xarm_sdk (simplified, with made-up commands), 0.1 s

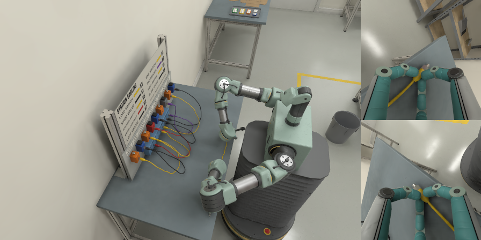R 314 -161 9, -3 -68 -73, 3 73 -68, 10, tips 0 -9 130, 14 6 133, -14 5 133. L 313 397 9, -6 67 -74, -6 73 68, 10, tips 0 9 130, 14 -6 133, -13 -5 133. Base. Camera 265 911 1299, 23 -62 -75, -95 -31 -3
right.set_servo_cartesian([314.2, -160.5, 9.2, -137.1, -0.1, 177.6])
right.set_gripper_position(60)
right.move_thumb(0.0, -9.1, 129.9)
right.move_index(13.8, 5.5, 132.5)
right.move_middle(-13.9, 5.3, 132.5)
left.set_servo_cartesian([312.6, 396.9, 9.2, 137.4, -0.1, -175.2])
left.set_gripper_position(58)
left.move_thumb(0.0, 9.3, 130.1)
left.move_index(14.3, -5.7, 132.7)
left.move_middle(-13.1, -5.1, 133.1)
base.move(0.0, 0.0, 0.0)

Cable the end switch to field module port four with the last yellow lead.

right.set_servo_cartesian([318.0, -160.1, 14.2, -136.9, -0.2, 177.6])
right.set_gripper_position(0)
right.move_thumb(0.0, -6.0, 128.8)
right.move_index(2.9, 2.5, 125.5)
right.move_middle(-2.9, 2.3, 125.5)
left.set_servo_cartesian([312.3, 397.8, 7.8, 137.2, -0.2, -175.2])
left.set_gripper_position(0)
left.move_thumb(0.0, 6.9, 129.6)
left.move_index(3.4, -2.7, 125.5)
left.move_middle(-2.1, -1.2, 126.0)
base.move(0.2, 0.0, 0.0)
